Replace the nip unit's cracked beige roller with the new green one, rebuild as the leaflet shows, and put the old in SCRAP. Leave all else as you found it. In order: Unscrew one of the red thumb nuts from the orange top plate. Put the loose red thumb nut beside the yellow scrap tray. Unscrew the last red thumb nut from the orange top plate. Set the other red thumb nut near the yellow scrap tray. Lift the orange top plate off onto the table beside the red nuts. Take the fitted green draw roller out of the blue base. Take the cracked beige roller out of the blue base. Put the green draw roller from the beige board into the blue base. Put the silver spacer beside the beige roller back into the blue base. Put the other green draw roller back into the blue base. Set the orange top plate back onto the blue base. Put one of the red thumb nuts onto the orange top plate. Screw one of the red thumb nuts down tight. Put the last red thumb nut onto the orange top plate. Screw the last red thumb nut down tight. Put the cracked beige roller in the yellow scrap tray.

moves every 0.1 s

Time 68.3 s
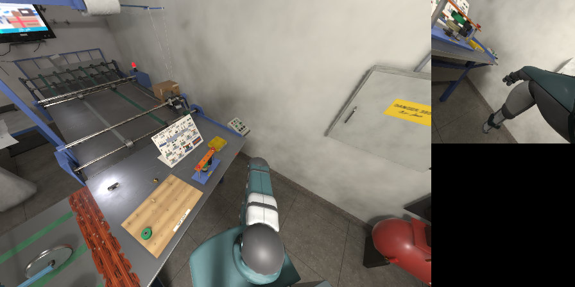C544 R543730342507588547523453585096t515488623i524605624m506606625e550633353

hold
hold
Ri501500500
Ri502500500m501500500
Rm502500500
Rm502500500
hold
Ri501500500
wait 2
B500500498
B500500493
B500500486
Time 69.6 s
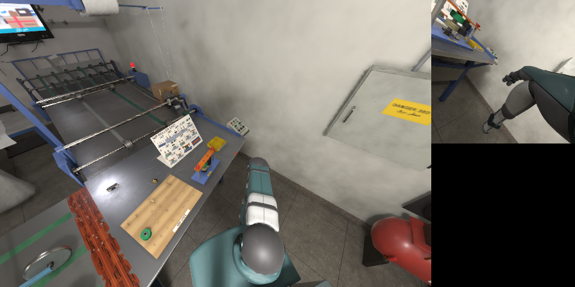C544 R543730342507588547523453585096t515488623i524605624m506606625e549633353

B500500478
B500500471
B500500463
B500500457
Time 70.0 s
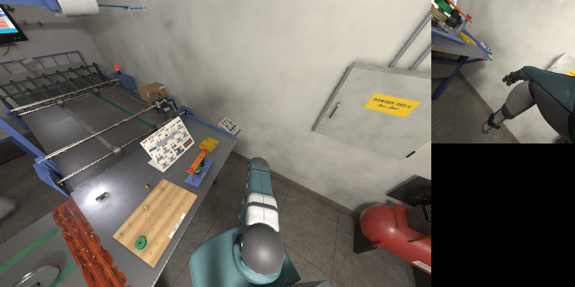C544 R543730342507588547523453585096t515488623i524605624m506606625e548633353

R501500500 B500500450
B500500445
B500500439
B500500434
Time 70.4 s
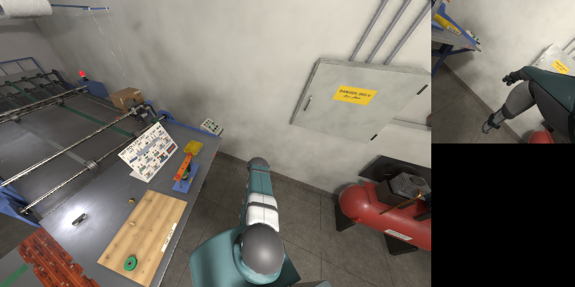C544 R543730342507588547523453585096t515488623i524605624m506606625e548633353

B500500429
B500500425
B500500421
B500500417
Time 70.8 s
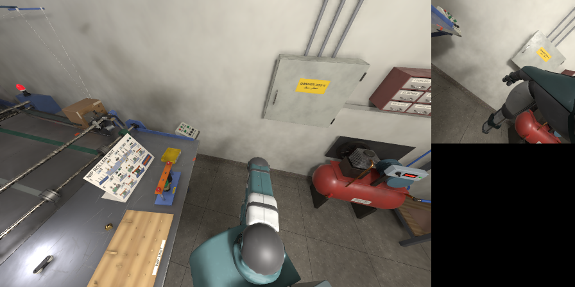C544 R543730342507588547523453585096t515488623i524605624m506606625e547633353

B500500415
B500500413
B500500411
B500500410
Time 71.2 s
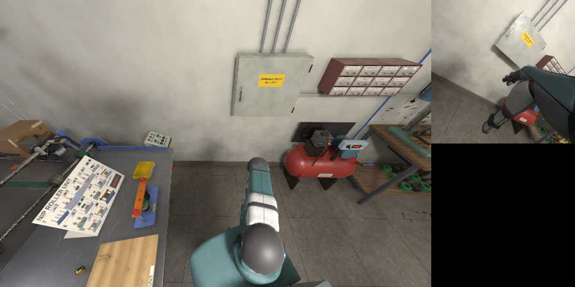C544 R543730342507588547523453585096t515488623i524605624m506606625e547633353

B500500410
B500500411
B500500412
B500500414
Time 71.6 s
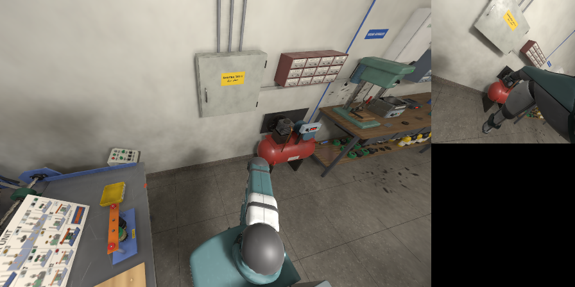C544 R543730342507588547523453585096t515488623i524605624m506606625e547633353

B500500416
B500500419
B500500422
B500500427
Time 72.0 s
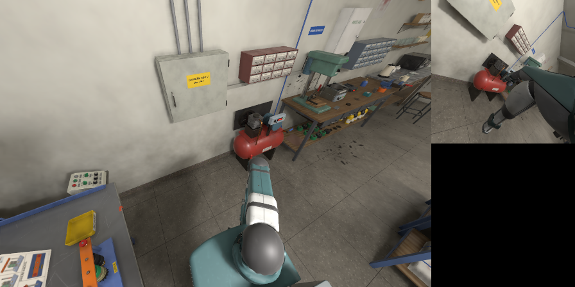C544 R543730342507588547523453585096t515488623i524605624m506606625e550633353

B500500431
B500500436
B500500441
B500500447
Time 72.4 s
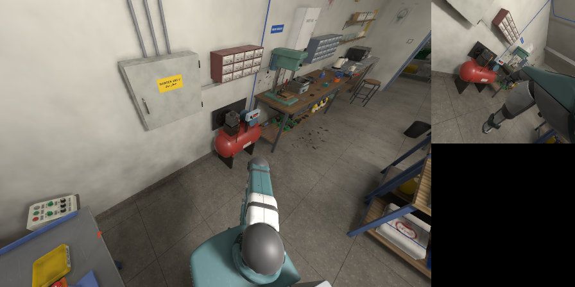C544 R543730342507588547523453585096t515488623i524605624m506606625e548633353

B500500454
B500500461
B500500467
B500500474
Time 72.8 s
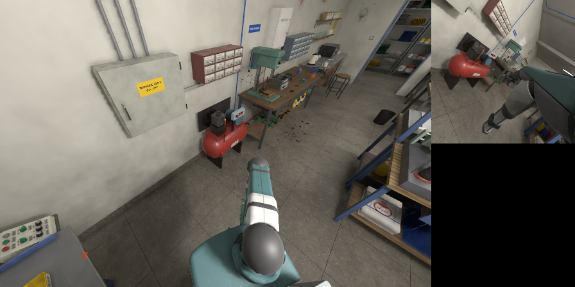C544 R543730342507588547523453585096t515488623i524605624m506606625e549633353

B500500482
B500500489
R499500500
hold
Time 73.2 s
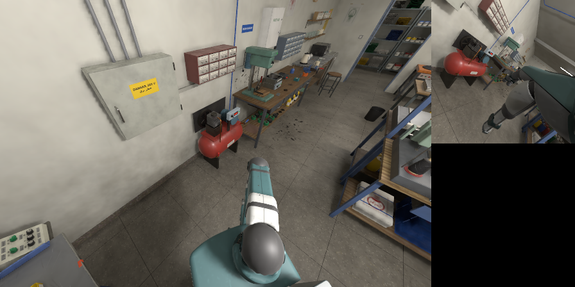C544 R543730342507588547523453585096t515488623i524605624m506606625e550633353

hold
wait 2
B502500504
B505500511
B509500519
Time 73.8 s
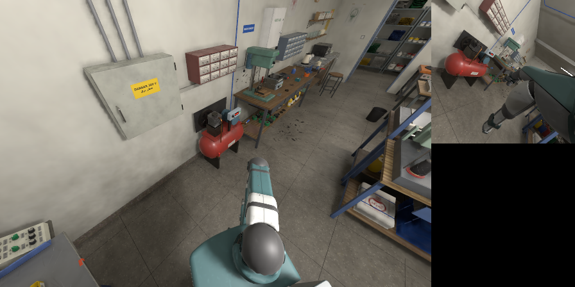C544 R543730342507588547523453585096t515488623i524605624m506606625e550634353

B512500527
B515500534
B518501541
R499500500 B521501548
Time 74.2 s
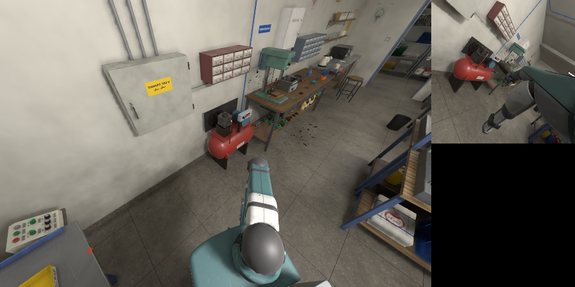C544 R543730342507588547523453585096t515488623i524605624m506606625e550634353

B524501554
B527501559
B529502565
B531502570
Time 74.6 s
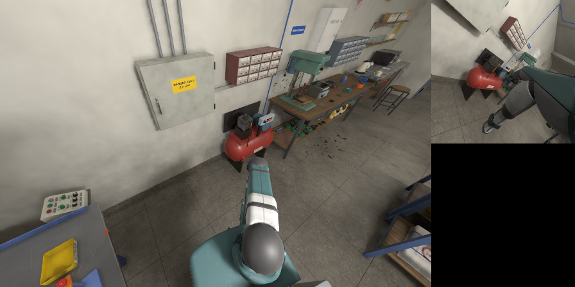C544 R543730342507588547523453585096t515488623i524605624m506606625e549634353

B533502574
R499500500500500500500 B535502577
B537503582
B538503584
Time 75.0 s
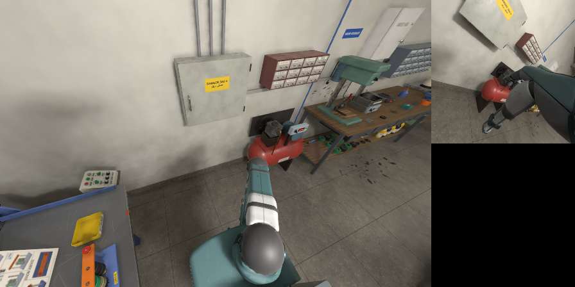C544 R543730342507588547523453585096t515488623i524605624m506606625e549634353

B539503586
B540503587
B540503589
B540504589
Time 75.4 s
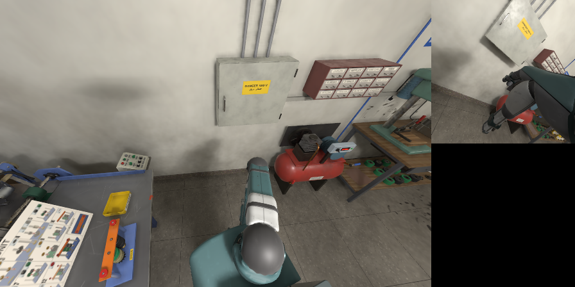C544 R543730342507588547523453585096t515488623i524605624m506606625e549634353

B540504589
B540504586
B539503584
B537503582
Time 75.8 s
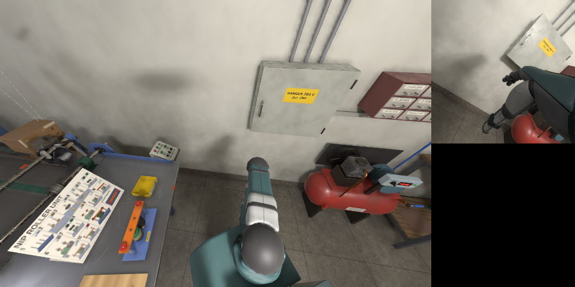C544 R543730342507588547523453585096t515488623i524605624m506606625e549634353

B536503580
B535503577
B533503573
B531503568
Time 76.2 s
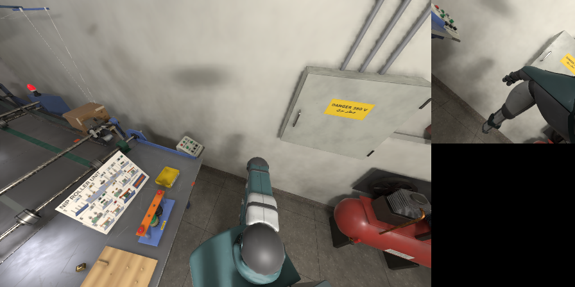C544 R543730342507588547523453585096t515488623i524605624m506606625e550634353

B529502563
B526502556
B523502551
B520502545
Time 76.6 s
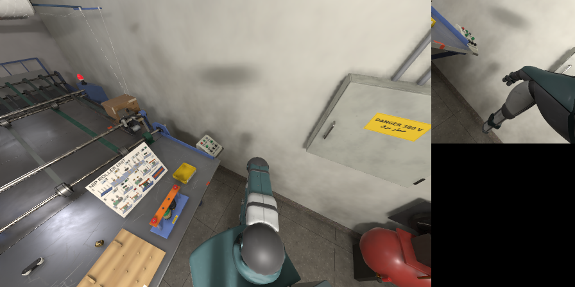C544 R543730342507588547523453585096t515488623i524605624m506606625e550634353

B518502538
B514501532
R501500500 B511501525
B508501518
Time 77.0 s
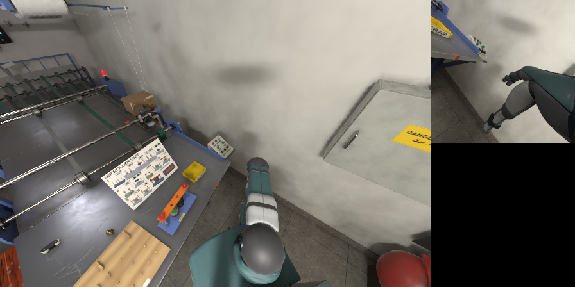C544 R543730342507588547523453585096t515488623i524605624m506606625e550634353

B505501512
hold
hold
hold
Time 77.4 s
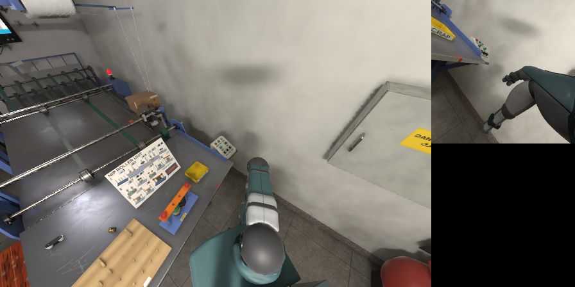C544 R543730342507588547523453585096t515488623i524605624m506606625e550634353

R495493512499497500500t500509501i500487501m500491500 B500500500
R488486525498493500500t500511501i500485501m500488500
R482478537497491500500t500513501i500487500m500488500
R477474542496489500500t500512500i500489500m500488500
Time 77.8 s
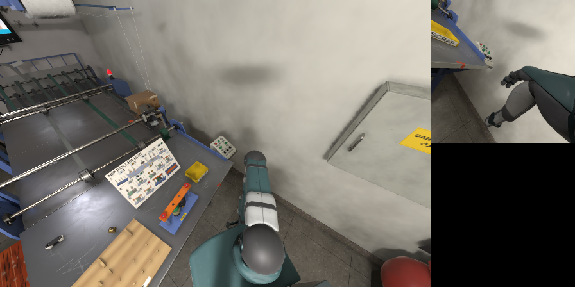C544 R539725350503589545516455588080t515499624i524591625m506595625e544621356

R471472543496488500500t500512500i500495500m500488500
R467472541496488500500t500505500i500495500m500494500
R462472537495488500500t500505500i500497500m500495500
R459472533495488500500t500505500i500497500
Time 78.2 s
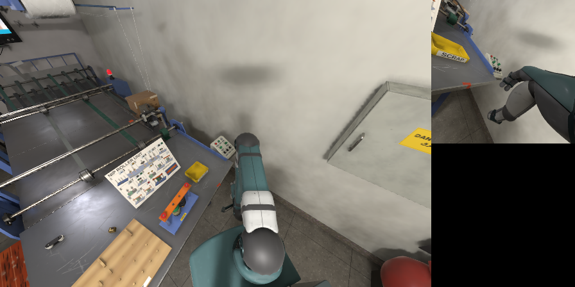C544 R528715365497591541503460591063t515508624i524585625m506586625e530595355

R455473529495487499500t501517499i499492500m500492499
R452473524495487499500t500506500i500496500m500497500
R449474519495487499500t500497500i500501500m501500500
R447476514495487499500m500503500
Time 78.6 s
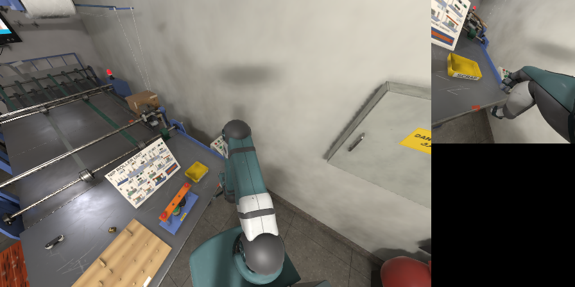C544 R506703377492594532484467593049t515517624i524579625m506581625e517575346

R445477509495487499500m500502500
R444478504495486499500
R443480498495486498500
R443482493495486498500
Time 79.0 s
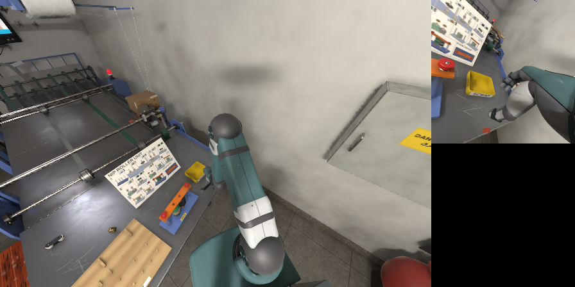C544 R484694379489597523465475590057t515511624i524583625m506583625e506563335

R442483488495486498500
R443485483495486498500
R445488477496486497500
R446490473496486497500
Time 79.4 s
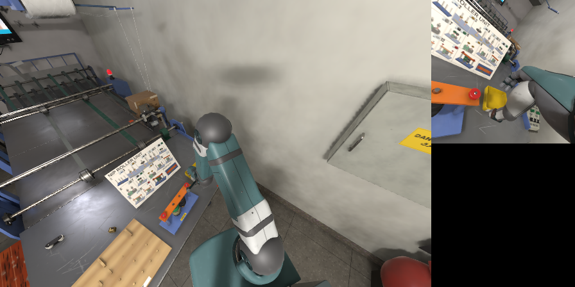C544 R462688372490598515447482583057t515511624i524583625m506583625e498556324

R448492469496486497500
R450494465495486496500
R452495461496486496500
R455497458496486496500
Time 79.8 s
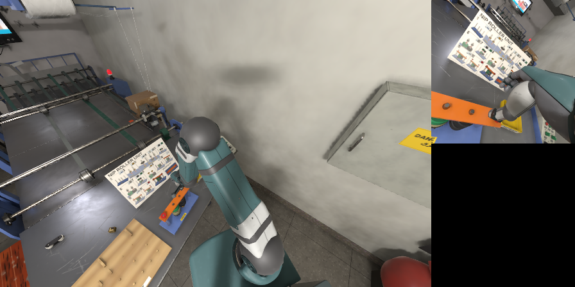C544 R442686358493600507431490571057t515511624i524583625m506583625e490554314

R457500455496486496500
R460503454496486496500
R466509456497488497500
R473514462498490497500
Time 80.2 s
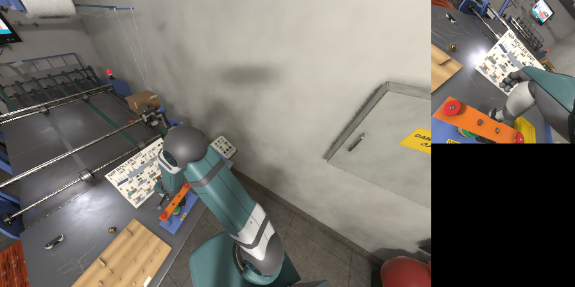C544 R429686343498600502419497558057t515511624i524583625m506583625e483554306

R484514476498494498500
R493511490
R499507497
R500505499
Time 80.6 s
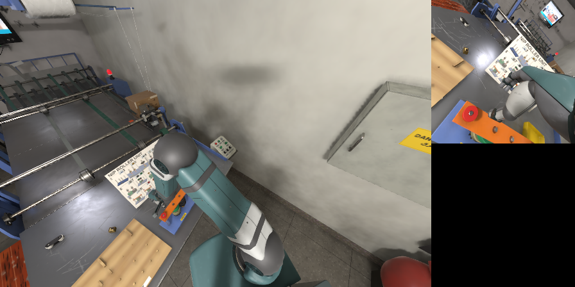C544 R423692334500600500415500552057t515511624i524583625m506583625e478557305

R500503499
R499502499
R500501500
hold
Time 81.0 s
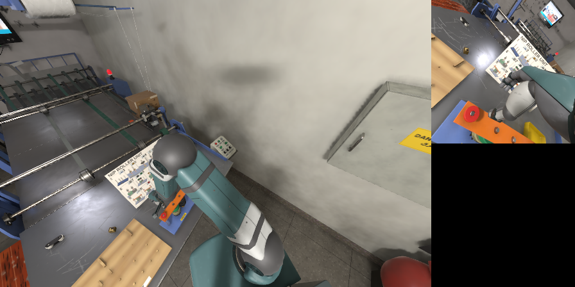C544 R423693334500600500415500552057t515511624i524583625m506583625e477558305

hold
hold
R501508497501499500500
R503515495
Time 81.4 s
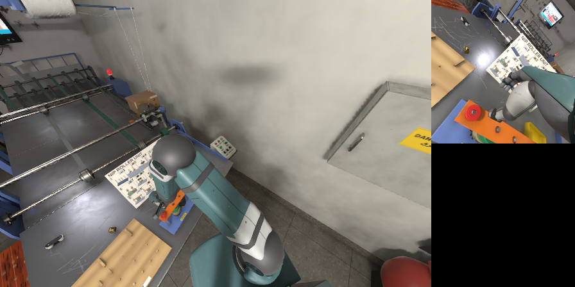C544 R423695333500600500414500552057t515511624i524583625m506583625e477559305

R503520496
R502519498500500500500
R501514499
hold
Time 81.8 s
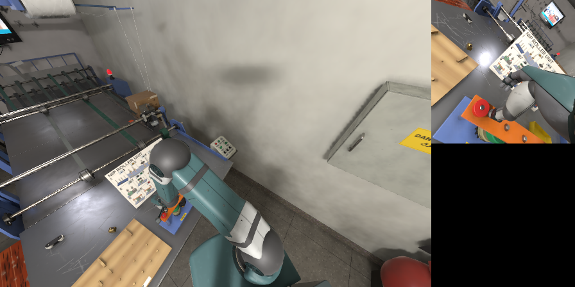C544 R424701333500600500414500551057t515511624i524583625m506583625e473564307

R500502500
hold
hold
hold
R490500497500498500500
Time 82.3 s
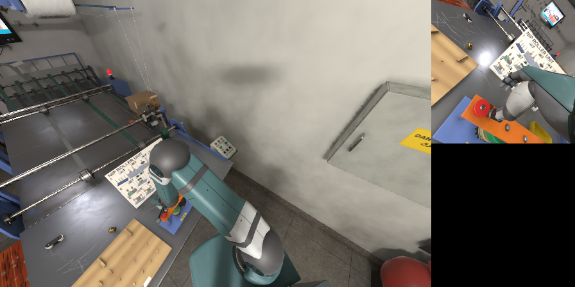C544 R424702333500600500414500551057t515511624i524583625m506583625e473565308

R481499492500497500500
R480499486500495500500
R486499481500495500500
R498500478500496500500t506499500
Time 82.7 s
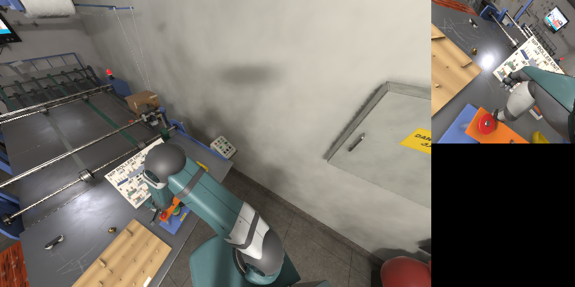C544 R418701329500600500412500547055t510513624i524583625m506583625e470565304

R509500480t507496501
R519501487t506492501
R524501497500502500500t503489501
R522501508500504500500t498488500
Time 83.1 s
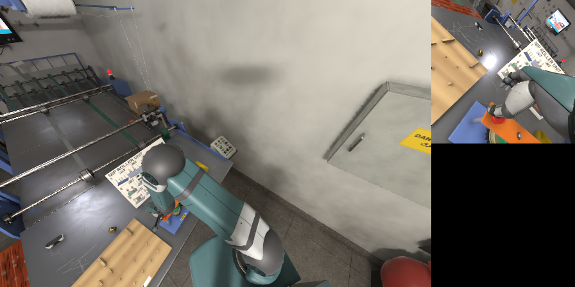C544 R422701323500600500411500545054t523514625i524583625m506583625e471564303

R515501517500505500500t494491500
R503500521500504500500t492496499
R492500520500503500500t491501499
R483499513500500500500t494504500
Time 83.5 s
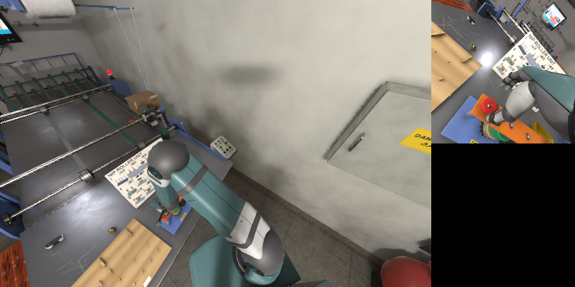C544 R424701330500600500413500550066t515502624i524583625m506583625e472564306

R479499504500498500500t497507500
R481499492500496500500t501508500
R487499484500496500500t506509501
R498500479500496500500t510506501
